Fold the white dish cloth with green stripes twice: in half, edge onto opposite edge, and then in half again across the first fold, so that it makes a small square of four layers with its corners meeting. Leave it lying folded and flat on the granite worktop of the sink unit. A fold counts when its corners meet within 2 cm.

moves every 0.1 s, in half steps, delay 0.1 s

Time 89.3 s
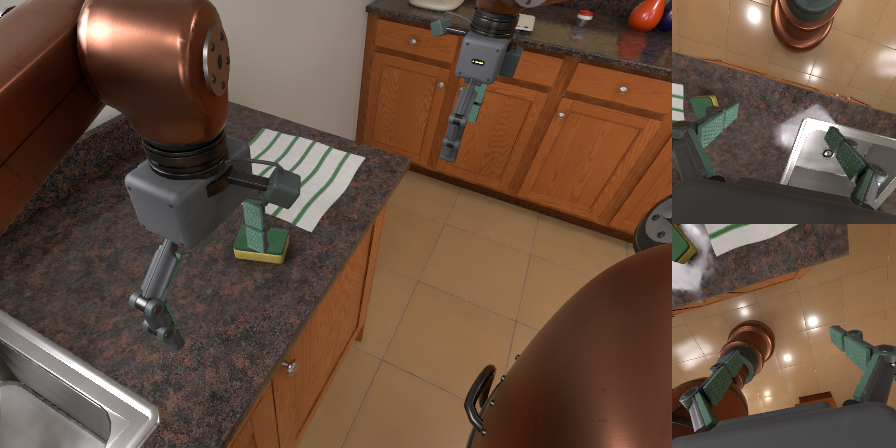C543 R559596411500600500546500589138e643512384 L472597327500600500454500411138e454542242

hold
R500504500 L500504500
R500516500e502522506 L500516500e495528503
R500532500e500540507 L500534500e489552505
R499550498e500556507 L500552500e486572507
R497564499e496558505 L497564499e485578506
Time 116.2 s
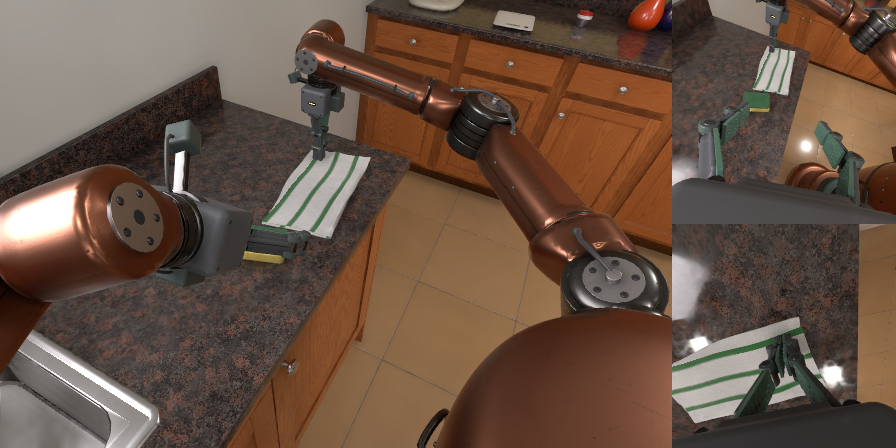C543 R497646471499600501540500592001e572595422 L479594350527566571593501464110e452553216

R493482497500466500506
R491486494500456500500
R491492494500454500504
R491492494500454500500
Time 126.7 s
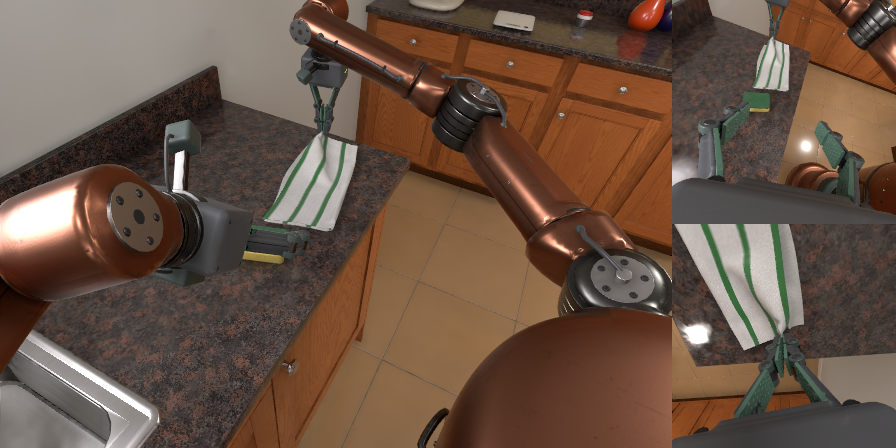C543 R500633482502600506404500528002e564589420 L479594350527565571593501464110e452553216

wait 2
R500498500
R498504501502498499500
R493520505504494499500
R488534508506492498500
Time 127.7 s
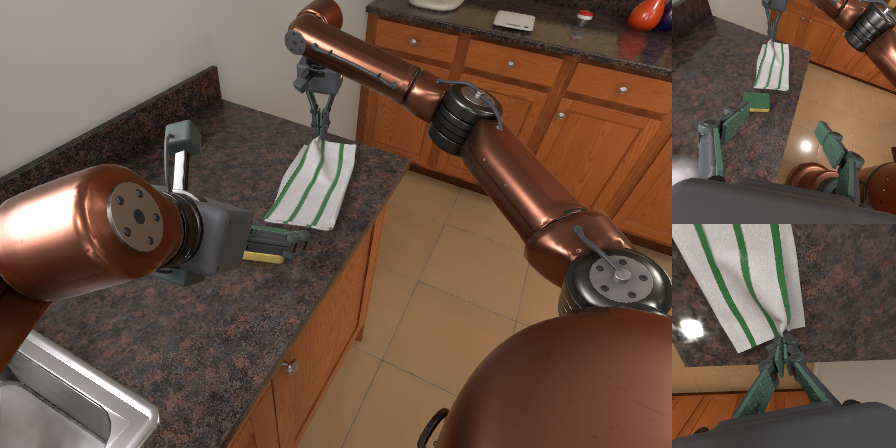C543 R498638483503600509403500523002e562592419 L479594350527566571593501464110e452553216

R489522505
R485508503500500500524
R483500504
R482498503500500500527
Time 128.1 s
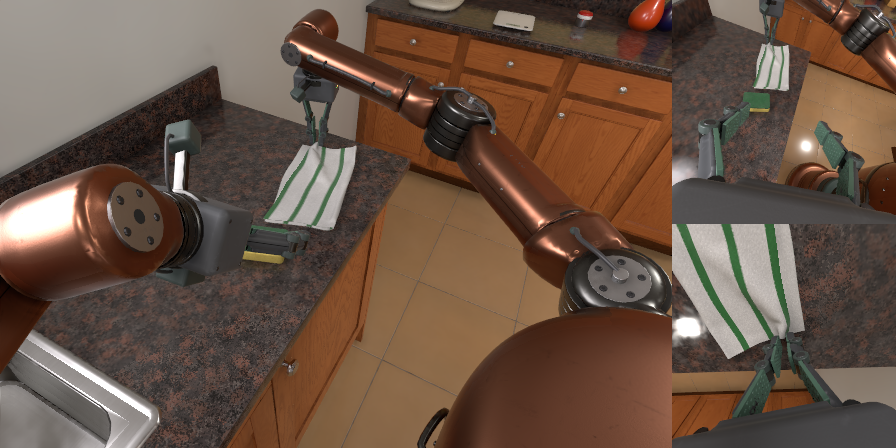C543 R496643484503599510403500523015e560594419 L479594350527566571593501464110e452553216

R482500503
R485492503501500502518
R490480507
R497464509500500500508
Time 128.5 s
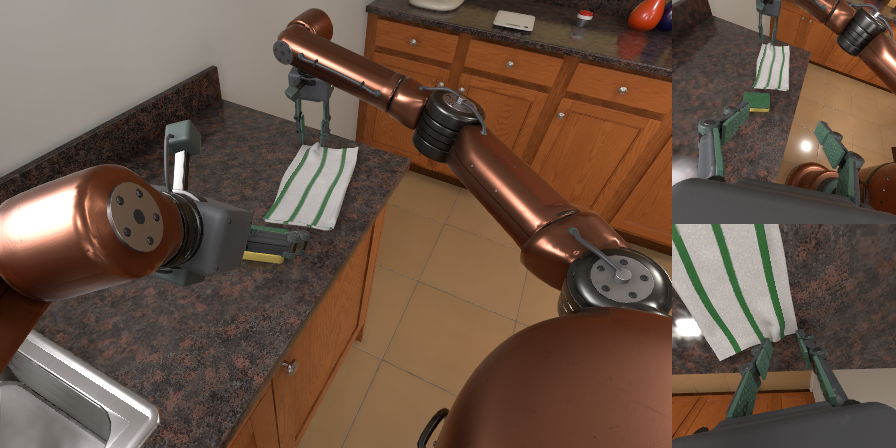C543 R493643485503599510403500523048e554593417 L479594350527566571593501464110e452553216

R500454510
R501458509
R501472504
hold
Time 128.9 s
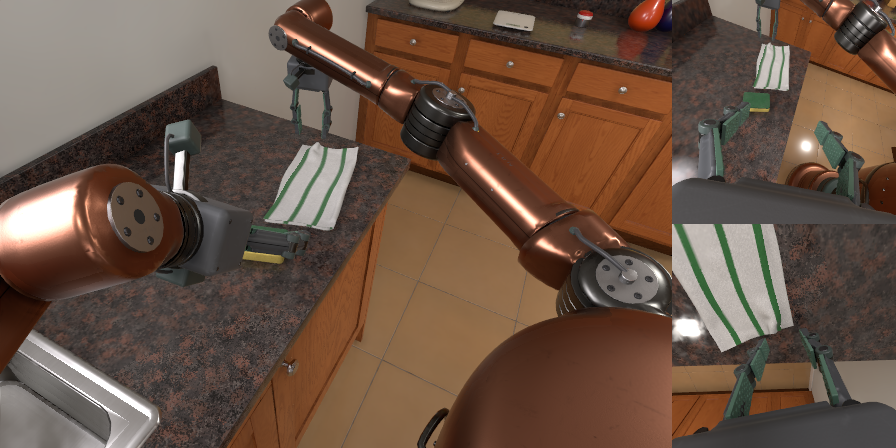C543 R492637487502600510403500523056e547589413 L479594350527566571593501464110e452553216

hold
hold
hold
R510506493498500501486
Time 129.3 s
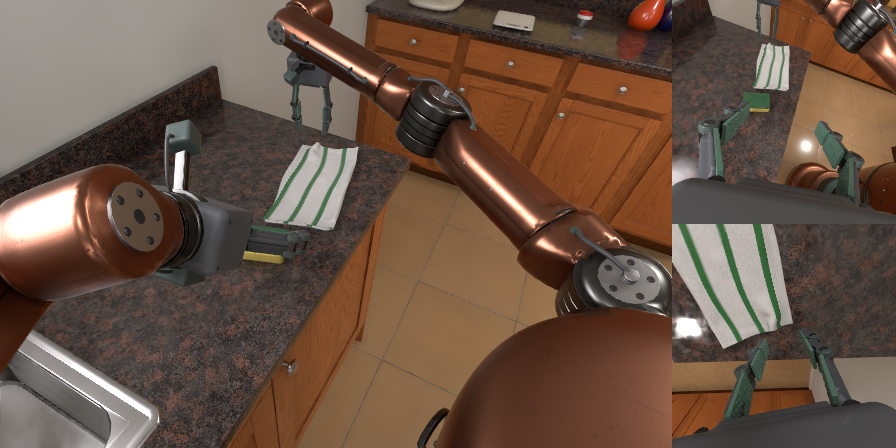C543 R492635487503599510403500523056e546588412 L479594350527566571593501464110e452553216

R519514489494500502472
R529522485489500502500
R529526485488500504476e552514522
R521530485e545512523
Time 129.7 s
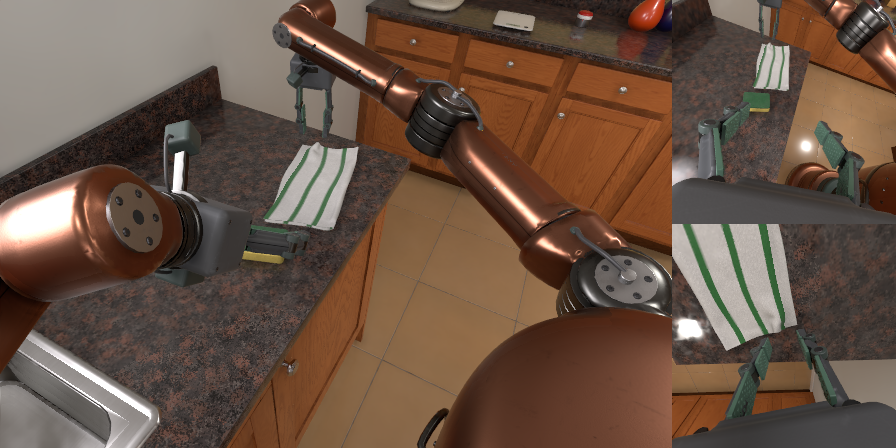C543 R494637486502600508403500523043e552590415 L479594350527566571593501464110e452553216

R513534491
R507536495
R503534498
R501524497
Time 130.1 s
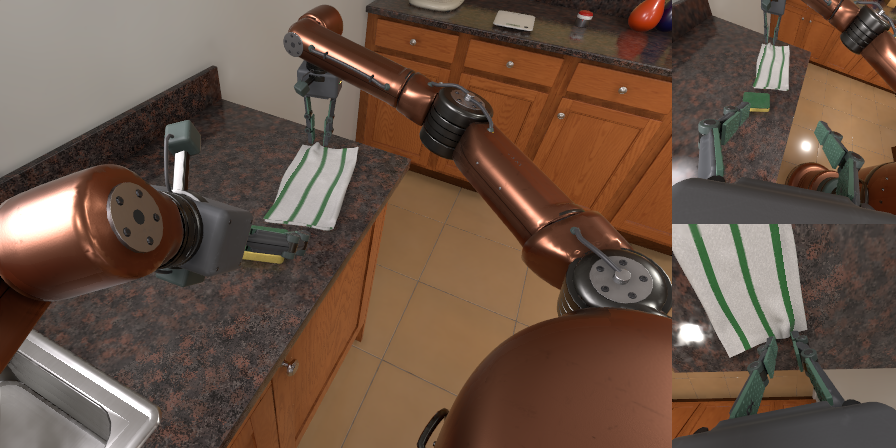C543 R497643484501600504403500523027e558592418 L479594350527566571593501464110e452553216

hold
hold
hold
R498506501500500500504
R497506499500500500508
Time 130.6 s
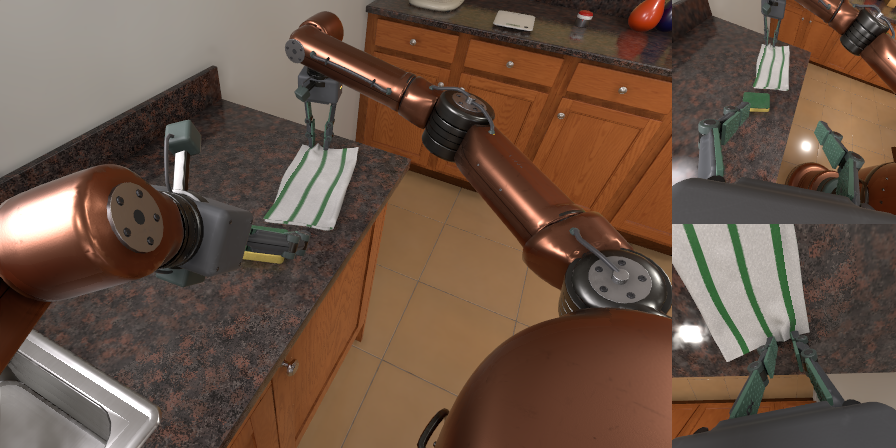C543 R497645484501600504403500523027e559594419 L479594350527565571593501464110e452553216

R496506501
R494506502500500500511
R491506501
R493506500500500500512
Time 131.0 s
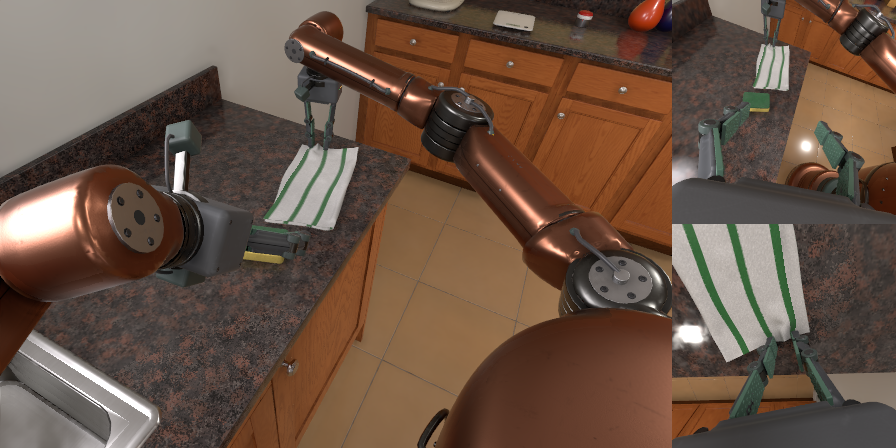C543 R497645484501600504403500523030e559594418 L480594350527565571593501464110e452553216

R493506500
R494504502500500500503
R494504502
R494504502
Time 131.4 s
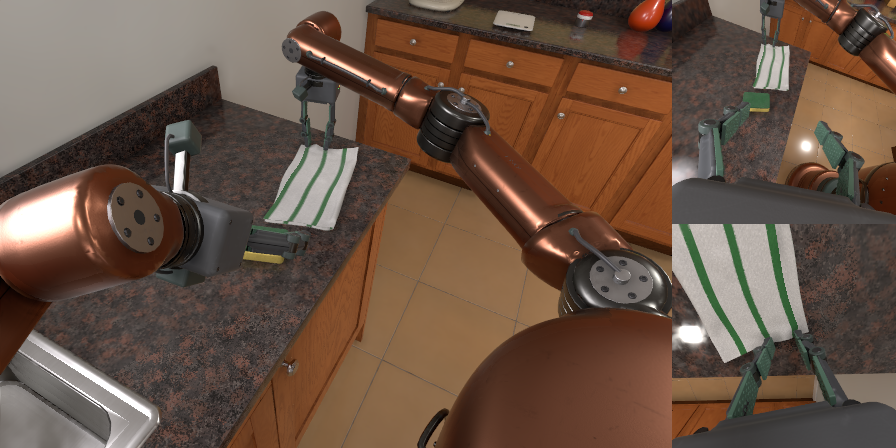C543 R496645484501600504403500523044e556594418 L480594350527566571593501464110e452553216

hold
hold
hold
R498490497500502500500
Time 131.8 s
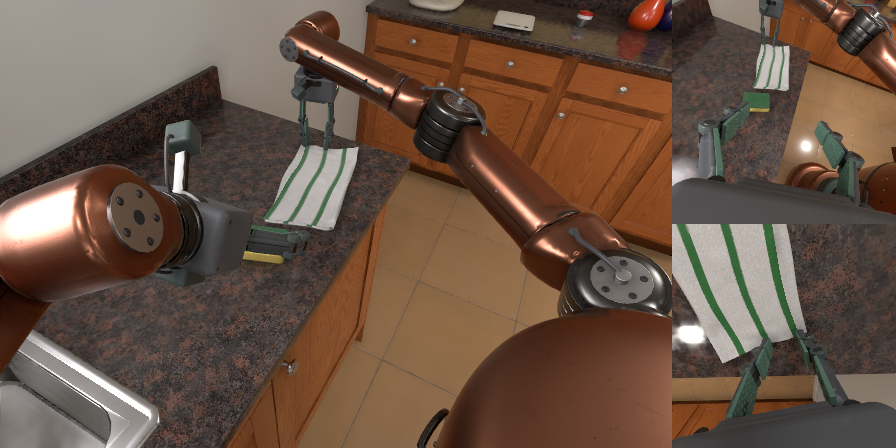C543 R495645484501600504403500523045e555593417 L479594350527565571593501464110e452553216

R499478491500506500504
R500472483500518500500
R503474473500532500505
R503480466500542500500
